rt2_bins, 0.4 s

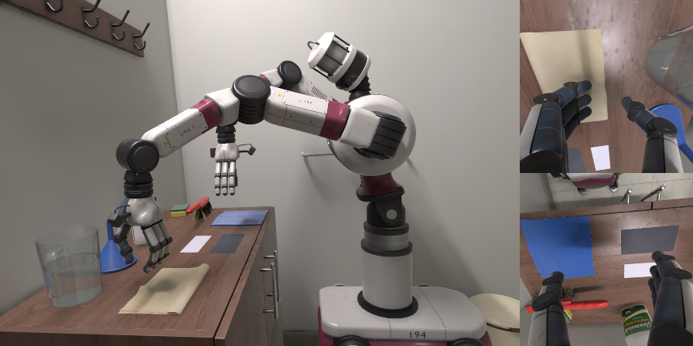R 540 55 153, 0 0 -100, 0 100 0, 126, tips 0 -75 145, 23 74 147, 0 74 147, -23 74 147. L 658 454 69, 10 -1 -100, 99 -14 10, 44, tips 0 32 145, 23 -30 146, 0 -30 146, -23 -30 147. Camera 278 1098 344, 15 -98 -14, -99 -14 -7

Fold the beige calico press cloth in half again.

0 128 128 128 128 128 128 0 128 128 128 128 128 128 128 128 128 128 128 128 110 128 128 131 134 30 166 128 128 128 128 128 128 128 128 128 128 128 128
